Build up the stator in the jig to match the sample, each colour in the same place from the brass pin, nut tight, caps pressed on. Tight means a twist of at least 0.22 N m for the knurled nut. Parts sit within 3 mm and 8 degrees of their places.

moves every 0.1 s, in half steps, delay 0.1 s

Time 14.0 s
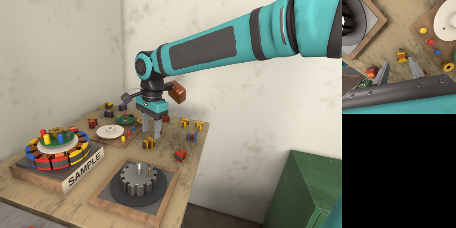C524 R489588397499600500430499572054

R502498499500502500496
hold
hold
R501498497
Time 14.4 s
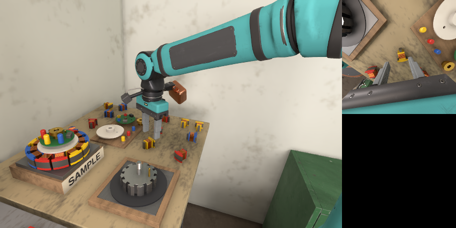C524 R489589397500600500431499572050

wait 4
R498504501
R494510502
R488522503
R486528503
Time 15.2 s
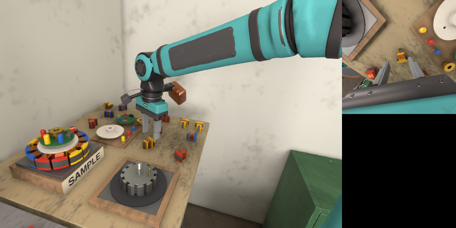C524 R488590397500600500431500572050

R486534503
R491536504
R496534501
R500528500
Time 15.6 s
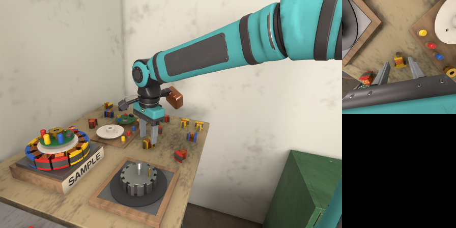C524 R486596398500600500431500572050

R501520497
R501512497
hold
hold
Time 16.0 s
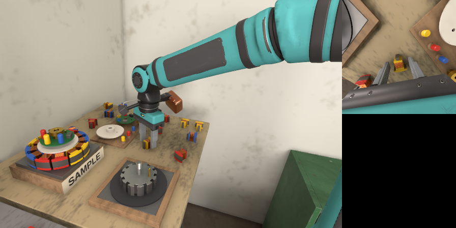C524 R486599398500600500431500572050

hold
R500498500500498500460
R500498500500498500460
R502498499500500500464
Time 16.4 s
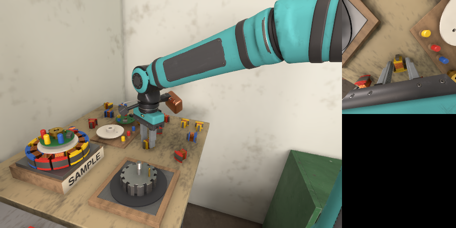C524 R486599398500600500430500572021

hold
hold
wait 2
R499488498
R499478498
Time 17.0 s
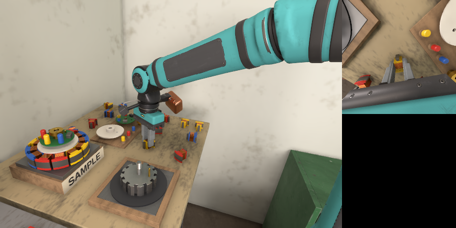C524 R486599398500600500431500572021

R499460498
R502446495500498500500
R505434481500496500500
R511432461500492500500
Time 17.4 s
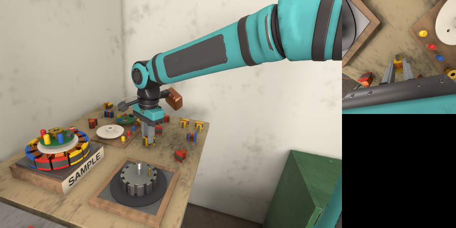C524 R486592397500600500430500572021

R514442437500488500500
R517460418500484500500
R519476407500482500500
R521482401500480500500
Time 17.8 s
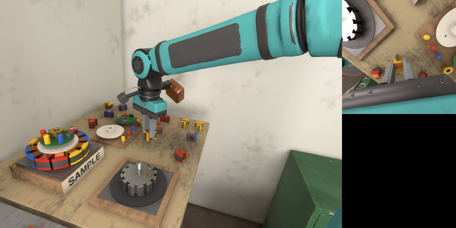C524 R488585388500600501426499567021

R521484399498480501500
R521486401498480501500
R520488408498482501500
R517490418500484500500
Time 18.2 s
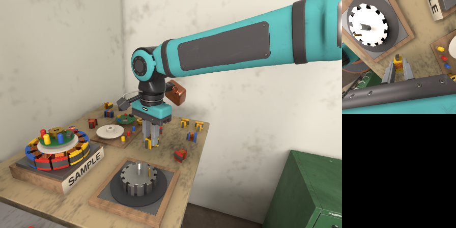C524 R491583373500600500419499559021

R515496434500488500500
R511502451
R506510467
R503512481498498501500
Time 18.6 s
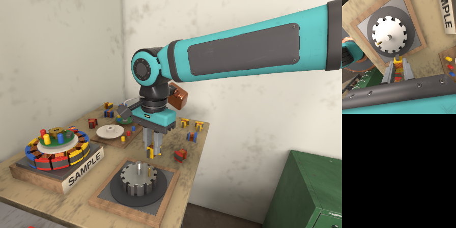C524 R493583363500600501416499554021

R501510491
hold
R501502497
hold
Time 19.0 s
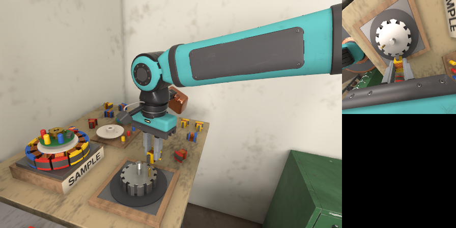C524 R493585361499600500415500553021

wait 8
R502498499
R502500499
hold
R502502499
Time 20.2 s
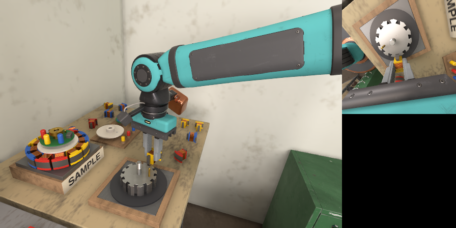C524 R493585361499600500415500553021

R502502499
R502502499
R502502499
hold
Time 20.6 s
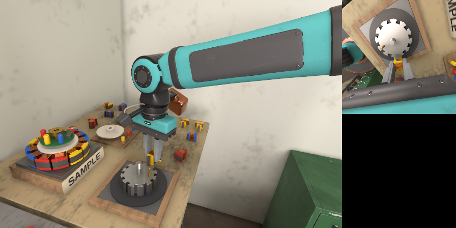C524 R493586361499600500415500553021

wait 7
R504500499
hold
hold
R504500499
hold
hold
hold
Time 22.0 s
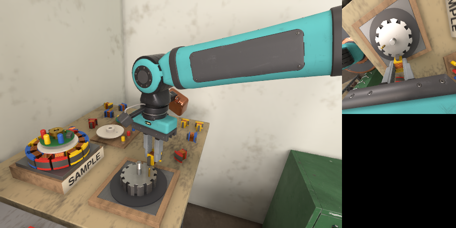C524 R493586361499600500415499553021

hold
hold
hold
hold
hold
R503500501
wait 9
R500500500
R500504500
R500508500
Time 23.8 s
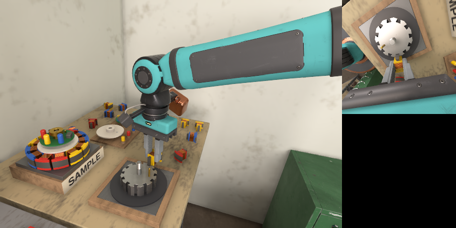C524 R494586362499600500415500553021

R501512497
R501516497
R501520497
R502518499
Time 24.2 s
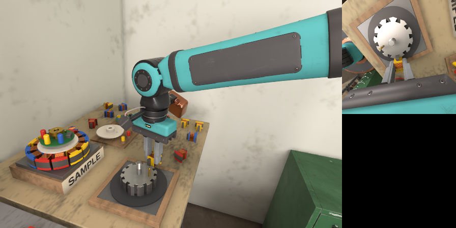C524 R493589361499600500415500553021

R502518499
R502514499
R502512499
R502510499
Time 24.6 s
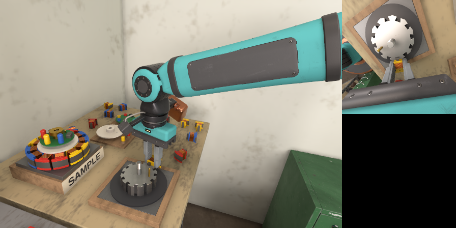C524 R493592361499600500415500553021

R502508499
R502506499
hold
hold
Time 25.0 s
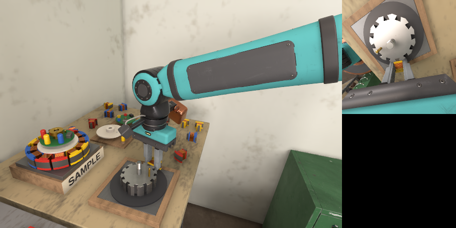C524 R494593361499600500415500553021

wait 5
R502502499500500500517
hold
hold
hold
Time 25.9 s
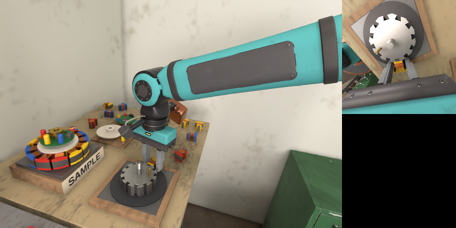C524 R494594361500600500415500553038

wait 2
R500484500
R500470500
R497450508
R491440521500500500505
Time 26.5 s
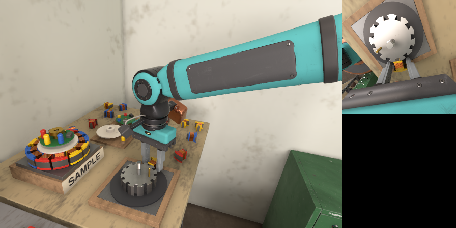C524 R493592362499600500415500553038

R478450554
R465468587500502500500
R456486612
R450494623500504500500
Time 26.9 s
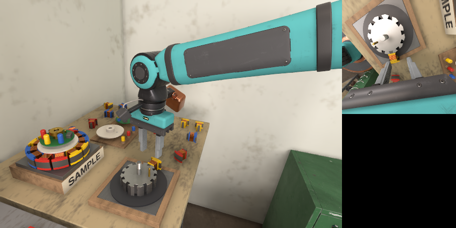C524 R490585370500600500416500553043

R448496626
R447498626
R447500626502502499500
R447500626502504499500
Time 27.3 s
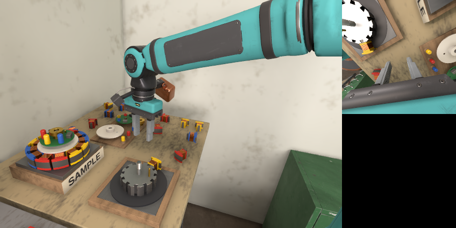C524 R481584390500600499416500555043

R447500628
R447498628503504501504
R450498629
R449498627
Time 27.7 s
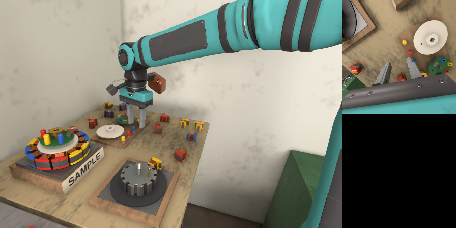C524 R472584412500600500417500556047

R449498627500502500500
R447498626500504500500
R448498626
R448498624
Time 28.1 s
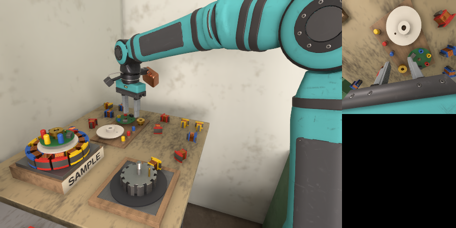C524 R464584433500600499418500558047

R448498624503502501500
R448498626503502501500
R447498626503504501500
R448500624500504500505
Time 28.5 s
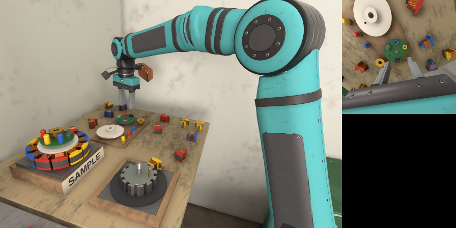C524 R455584452500600500419500558047

R452500613
R460504600
R469514574503502501497
R477524552
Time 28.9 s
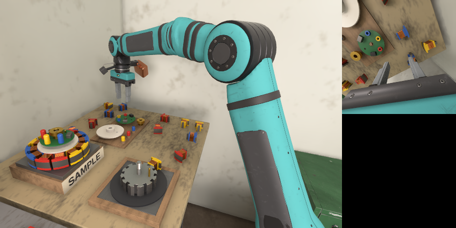C524 R449585468500600499420500560052

R486528531
R492526518
R495518510
R498512505500500500500
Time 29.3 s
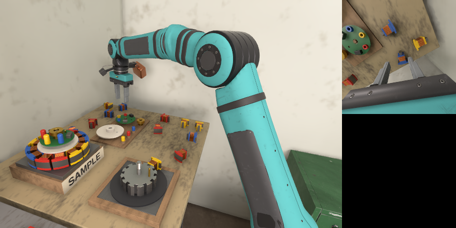C524 R446590474500600500420500560049

R499504503
hold
hold
hold
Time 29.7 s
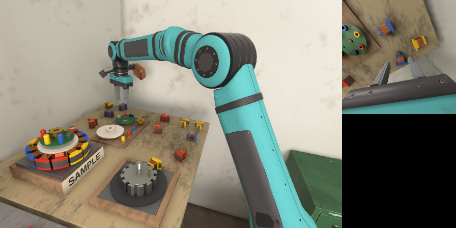C524 R446591474500600500420500560049

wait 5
R499502498500498500500
R497510499500494500500
R496522500500492500500
R496530500
R497532499500496500500
